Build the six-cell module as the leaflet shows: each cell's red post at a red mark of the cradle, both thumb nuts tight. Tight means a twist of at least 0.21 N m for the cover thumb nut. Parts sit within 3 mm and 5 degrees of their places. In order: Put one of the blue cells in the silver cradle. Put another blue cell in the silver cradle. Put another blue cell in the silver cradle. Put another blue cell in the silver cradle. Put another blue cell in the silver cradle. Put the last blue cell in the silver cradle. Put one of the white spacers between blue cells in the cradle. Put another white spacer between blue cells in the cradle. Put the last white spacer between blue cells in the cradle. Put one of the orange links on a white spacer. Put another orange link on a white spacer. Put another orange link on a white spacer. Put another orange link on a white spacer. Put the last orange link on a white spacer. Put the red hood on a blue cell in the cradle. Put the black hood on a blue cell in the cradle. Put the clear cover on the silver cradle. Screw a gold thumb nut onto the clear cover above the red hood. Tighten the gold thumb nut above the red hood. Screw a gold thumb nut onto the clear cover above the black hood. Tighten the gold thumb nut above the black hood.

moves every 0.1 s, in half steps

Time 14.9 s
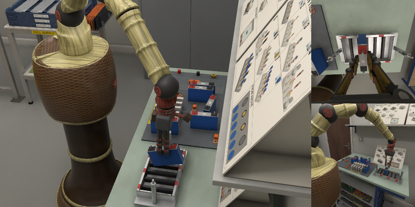C537 R500743516492600502476500403025e455612583

R499492502504500515500
R499492502504500515500
R501492503504500515500
R501494503504500517500
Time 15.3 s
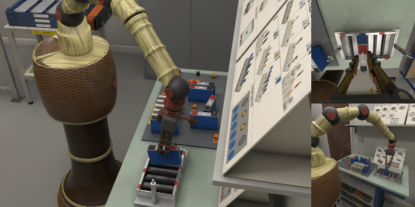C537 R501743515481598506476501403025e459618582

R502502501502500516500
R500506500502500516500
R498508504504500515500
R498502504504500515500
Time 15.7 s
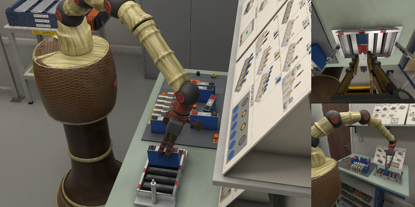C537 R501745515469595508476501403025e464626580

R497498503502500510500
hold
hold
hold
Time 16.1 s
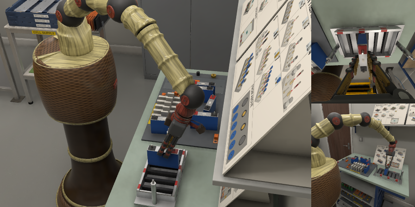C537 R501745515465593509476501403025e465629580

R501496503
R503500503
hold
R498498505
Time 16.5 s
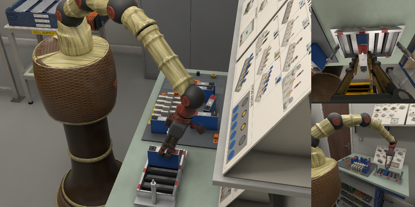C537 R502746515465593509476501403025e466630579

hold
R495494507
R494492504
R495494502
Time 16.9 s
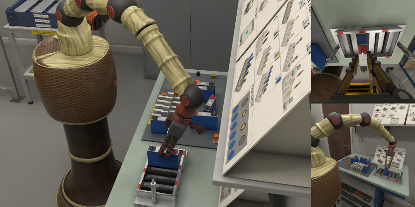C537 R501747516465593509476501403025e466629580

R496494500
R496494500
R498494499
R498494499
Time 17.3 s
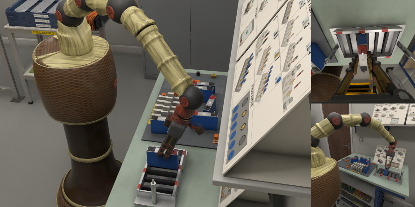C537 R501747515465593509476501403025e465629579

R500494500
R500494500
R501494503
R500496504
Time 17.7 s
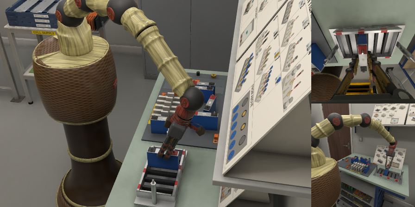C537 R501747515465593509476501403025e466630579

R499500506
R498508505
R498512504
R498514504
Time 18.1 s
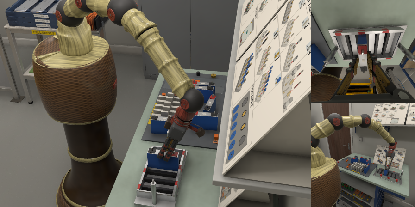C537 R501750515465593509476501403025e466632579

R498512504
R498512504
R499510502
R499510502500500500500
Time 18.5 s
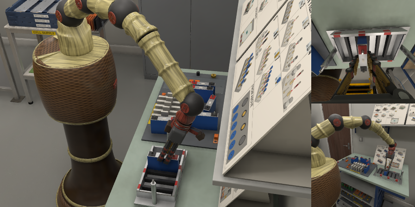C537 R501754515465593509476501403025e467634578

R499504502
hold
hold
R498498504500500500510
R498498504500500500504
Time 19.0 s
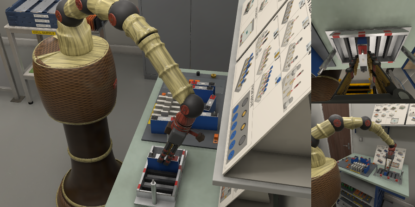C537 R501755515465593510476501403025e467636578

hold
hold
hold
R497496503
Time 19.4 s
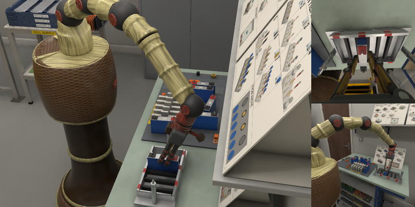C537 R501755515465593510476501403033e467636578

hold
hold
hold
hold
R498482504
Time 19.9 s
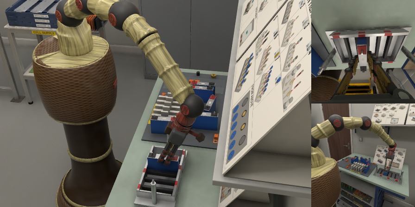C537 R501755515465593510476501403030e467636578

R498464504500500500540
R498426504498500499540
R499404508500498500540
R508408527500490500540
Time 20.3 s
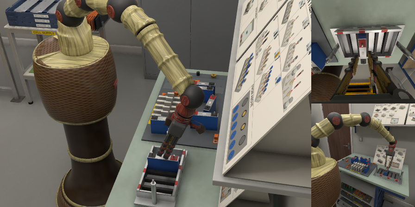C537 R501743515465593509477501403030e465627580

R516440553500482500540
R531470588499470497540
R543486612501460494540
R547494632501454492540
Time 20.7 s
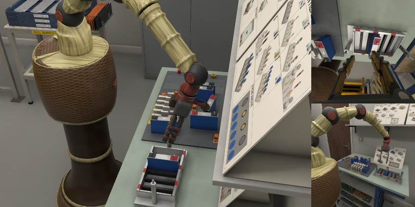C537 R507736531466594502497500400061e467613593

R548494635501454492540
R548494635502452490540
R548496635504452491540
R548496635504452491540
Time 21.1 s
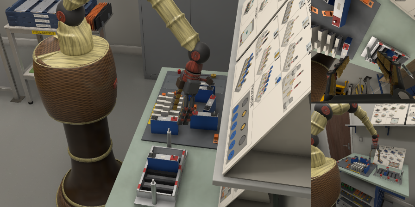C537 R518735559474596491531500405096e469601611

R550498635506454492536
R551496633506454492500
R550498635508454492500
R550496635508452491500
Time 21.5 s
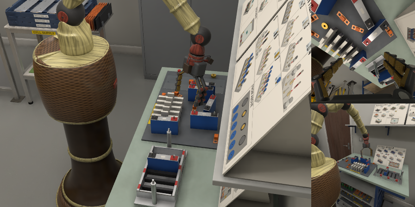C537 R529735587482597486561500421130e471595627

R550496635510452491500
R550496635509452493500
R551498633509454493500
R551498633509454493500
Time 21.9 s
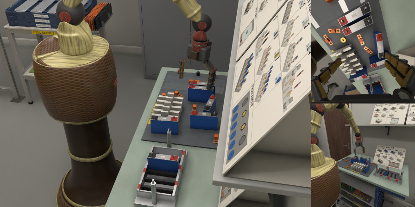C537 R539735615492599487585500447132e473592641

R551498629511454494500
R543508612512460497500
R533520589512468497500
R521538553512482497500
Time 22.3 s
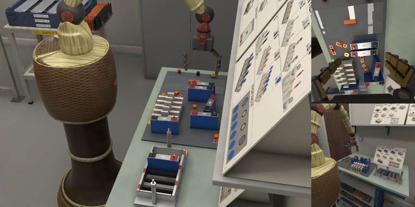C537 R548738639497600491596501473132e476594651

R509550524511492496500
R501544503512498497500
R499526497511500496500
R500508496
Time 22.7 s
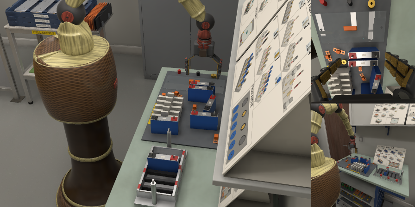C537 R550746642499600498597500478132e480599650

hold
hold
hold
hold
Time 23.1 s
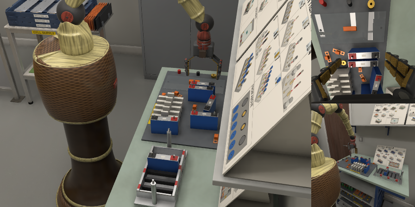C537 R550747642500600499597500477132e480599650

R498498495
R498498495503500499500
hold
hold
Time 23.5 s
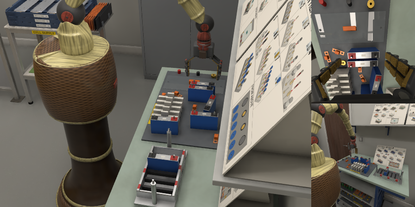C537 R550747641500600500597500477132e480599649

hold
R501506498
R501520498
R501540498
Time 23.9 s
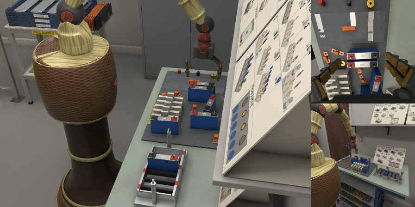C537 R550749641500600500597500477132e481601649

R499552497
R496546498
R496528498
R498510499
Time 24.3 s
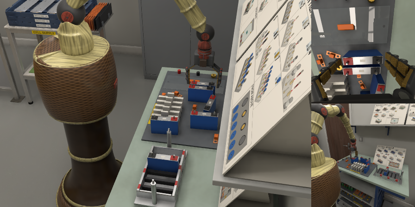C537 R551759641500600500597500477132e485607649

hold
hold
R496496498500498500477
hold
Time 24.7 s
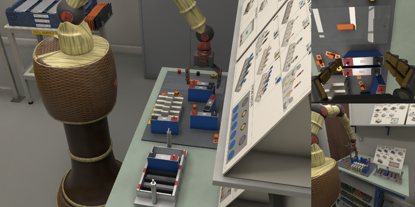C537 R550759641500600500597500478132e485607649

R499496497500500500500
hold
hold
R496498498
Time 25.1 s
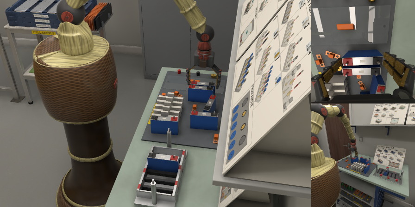C537 R551759641500600500597500478122e485607649

hold
hold
hold
hold
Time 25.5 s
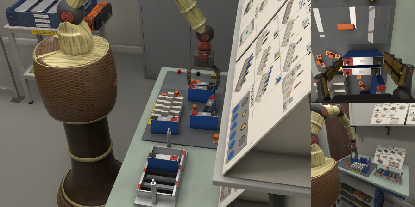C537 R550759641500600500597500478119e485608649

hold
hold
R498484499
R498466499
R501422498
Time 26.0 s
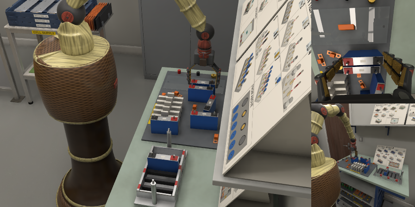C537 R550756641500600500597500478119e484606649

R498384499
R499356497
R494360493500496500500
R489390476500480500500
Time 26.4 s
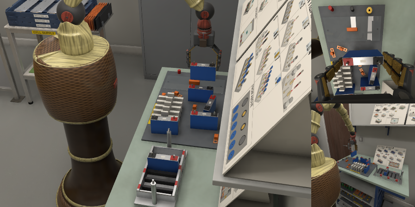C537 R550729641501600500598499480119e473591650

R480428450499460502500
R464466417501432503500
R457482389502412501500
R447492376500402500500
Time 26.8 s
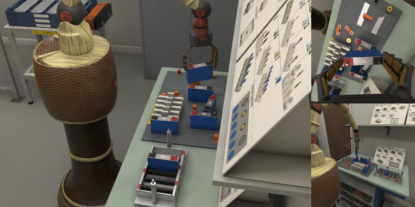C537 R543724623500600501595499532119e466585643

R442492377498398499500
R443492381497398501500
R445494382499398502500
R445496380499398502500
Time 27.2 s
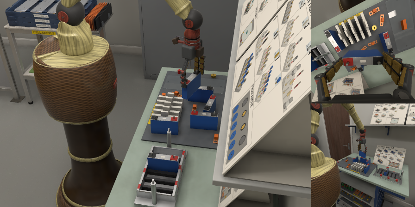C537 R531723598500600501548499587119e461584632

R446496378497398501500
R446494378498398499500
R445494380498398499500
R445492380498398499500
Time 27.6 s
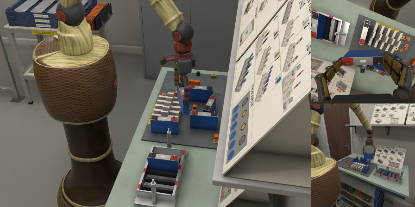C537 R520724572501600501477499597119e456585620

R447492381497398501500
R447494381497398501500
R448494379498396499500
R448494388498404499500
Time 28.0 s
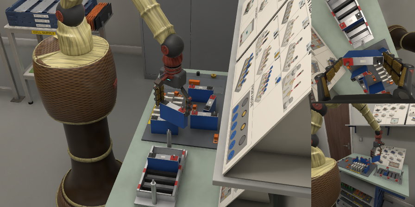C537 R510724547500600501417499556119e452589607

R456494405496418498500
R469502436496442500500
R485514469497470501500
R496538494497488501500
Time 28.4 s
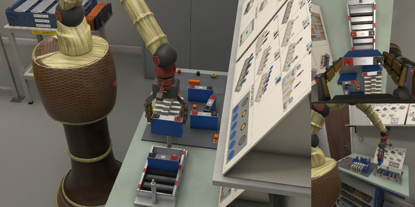C537 R504726535500600500403500524119e450593599

R501564503
R500578504
R499574502
R497556501
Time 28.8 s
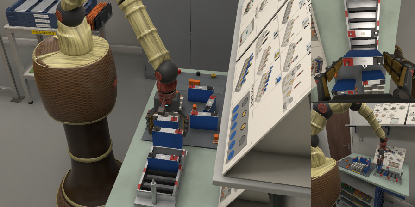C537 R504743535499600500403500523119e454601594

R496532505
R498508505
hold
hold
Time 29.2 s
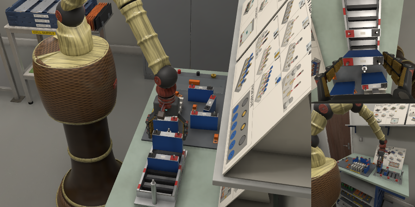C537 R504746535500600499403500523119e455604593

R499494502
hold
hold
R498492504
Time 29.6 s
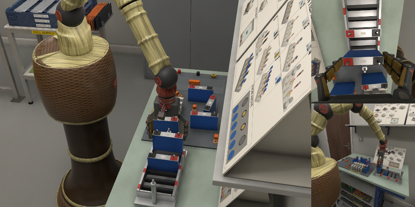C537 R504747535500600500403500523119e455604593

R499490506
R499490508
hold
hold
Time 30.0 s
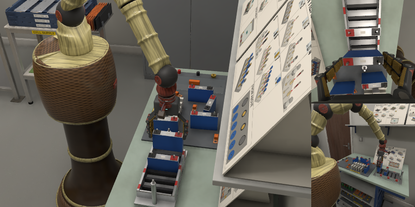C537 R504746536500600500403500523119e455604593

hold
R497498501
R495502502
R494512504
R497520503
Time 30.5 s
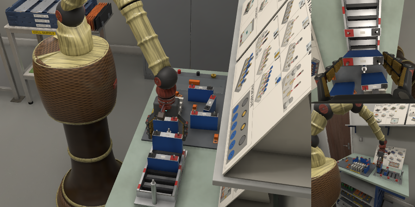C537 R504748535500600500403500523119e455605593

R497526503
R499526502
R499526502
R499524502
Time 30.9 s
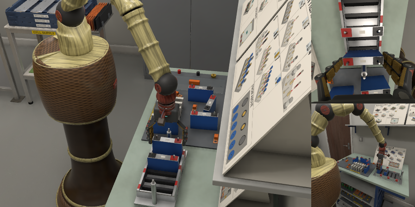C537 R504755536500600500403500523119e457609591

R499516502
R499508502
hold
hold
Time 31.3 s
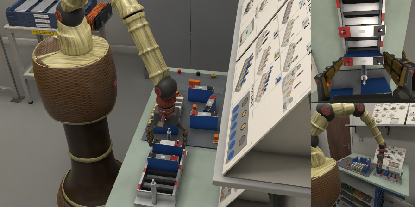C537 R504758536500600500403500523119e458611590

R499498502500500500513
hold
hold
hold
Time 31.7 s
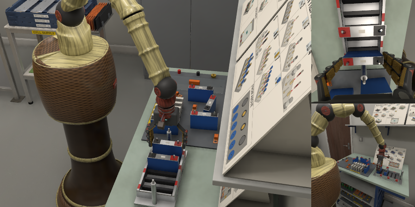C537 R504758536500600500403500523121e458612590

R499498502
hold
hold
hold
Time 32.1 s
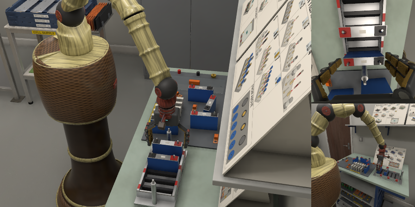C537 R504759535500600500403500523132e458612590

hold
hold
R498480504
R498460505
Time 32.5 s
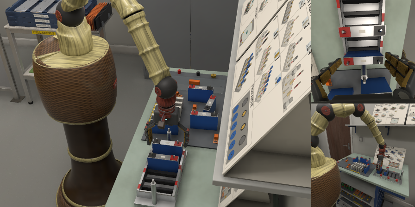C537 R504757536500600500403500523132e458611590

R499430517498498499500
R496418540500496500500
R494434578500494500500
R492466614502492501500
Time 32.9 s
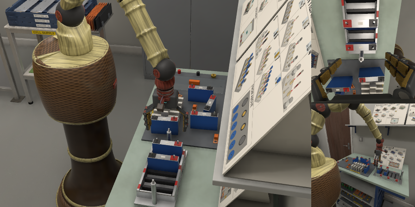C537 R503744547500600499402500520132e454599598

R493490637502488501500
R495496637502488501500
R493498615502490501500
R493498582502494501500
